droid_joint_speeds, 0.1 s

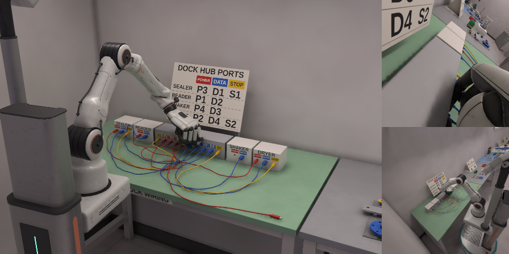R joints 3 35 96 -67 76 102, 624 -178 39, -2 -6 -100, -16 -99 7, 0, tips 22 51 155, 26 82 158, 9 64 89, -14 60 80, -31 59 72. Torso joints 521. Base. Camera -1091 -895 831, 87 36 -35, 38 -93 -1

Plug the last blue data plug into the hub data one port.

[0.01, -0.04, 0.07, 0.00, -0.03, 0.03, 1.00, 0.000, 0.000, 0.000, 0.000, 0.000, 0.000, 0.000, 0.000, 0.000, 0.000, 0.000, 0.000, 0.000, 0.000, 0.000, 0.000, 0.004, 0.000, 0.00]
